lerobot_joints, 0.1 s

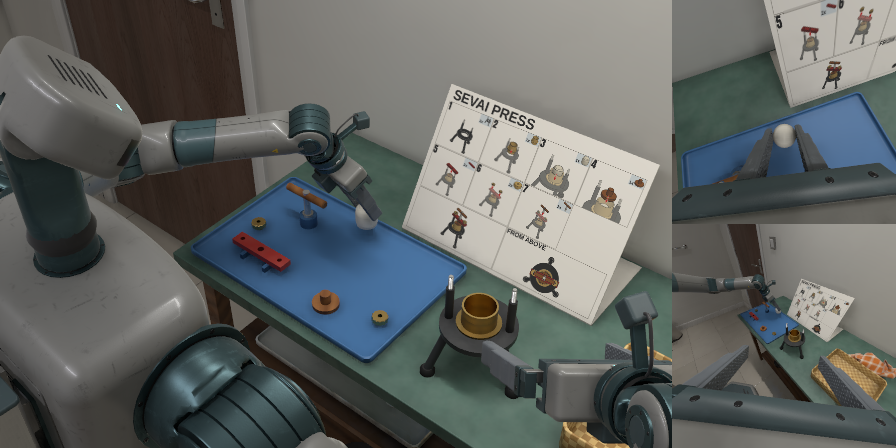R joints 8 59 44 134 -64 95 2, 390 -355 421, 44 69 -58, 76 -63 -16, 128. L joints 54 40 -60 95 -133 75 40, 732 258 83, 45 -6 -89, -13 -99 0, 40. Torso joints 764. Base. Camera -185 -649 1133, 52 56 -65, 71 -70 -4
{"right_j1.pos": 7.8, "right_j2.pos": 58.7, "right_j3.pos": 44.1, "right_j4.pos": 134.3, "right_j5.pos": -63.8, "right_j6.pos": 94.5, "right_j7.pos": 2.5, "right_grip.pos": 100, "left_j1.pos": 54.1, "left_j2.pos": 40.5, "left_j3.pos": -60.0, "left_j4.pos": 95.3, "left_j5.pos": -133.3, "left_j6.pos": 75.3, "left_j7.pos": 39.9, "left_grip.pos": 32, "t1.pos": 764.0, "forward.pos": 0.0, "left.pos": 0.0, "turn_left.pos": 0.0}

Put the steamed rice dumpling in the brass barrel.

{"right_j1.pos": 7.8, "right_j2.pos": 58.7, "right_j3.pos": 44.1, "right_j4.pos": 134.3, "right_j5.pos": -63.8, "right_j6.pos": 94.5, "right_j7.pos": 2.5, "right_grip.pos": 100, "left_j1.pos": 55.5, "left_j2.pos": 40.5, "left_j3.pos": -59.6, "left_j4.pos": 96.6, "left_j5.pos": -132.2, "left_j6.pos": 77.5, "left_j7.pos": 40.2, "left_grip.pos": 29, "t1.pos": 764.0, "forward.pos": -0.1, "left.pos": -0.1, "turn_left.pos": 0.0}
